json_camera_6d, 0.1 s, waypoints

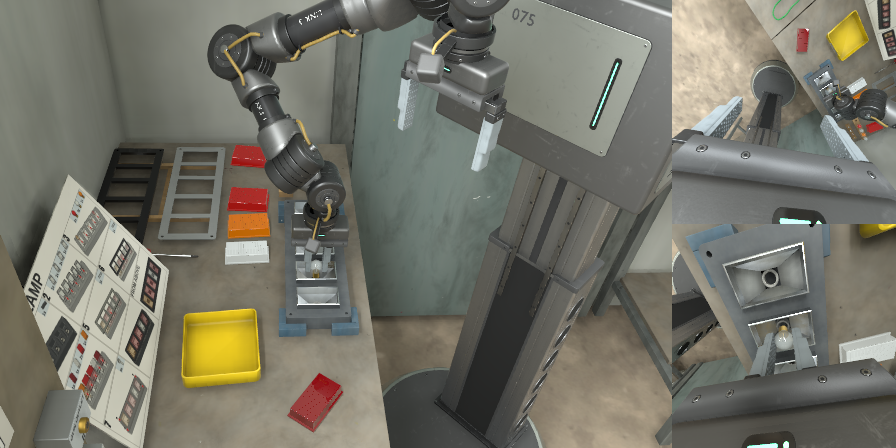R -41 85 1264, -9 74 66, -99 -2 -11, 23. L 136 -109 781, -6 75 66, -70 -50 51, 110. Base. Camera 967, 6 -75 -66
{"right": {"position": [-0.041, 0.085, 1.264], "rotation": [0.070, 0.667, -0.742, -0.994, -0.018, -0.109], "gripper": 0.023}, "left": {"position": [0.136, -0.109, 0.781], "rotation": [-0.710, 0.434, -0.554, -0.702, -0.501, 0.507], "gripper": 0.110}, "base": [0.000, 0.000, 0.000]}

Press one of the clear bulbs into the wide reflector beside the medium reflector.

{"right": {"position": [-0.041, 0.094, 1.273], "rotation": [0.070, 0.669, -0.740, -0.993, -0.023, -0.115], "gripper": 0.015}, "left": {"position": [0.135, -0.109, 0.781], "rotation": [-0.710, 0.434, -0.554, -0.702, -0.501, 0.507], "gripper": 0.110}, "base": [0.000, 0.000, 0.001]}
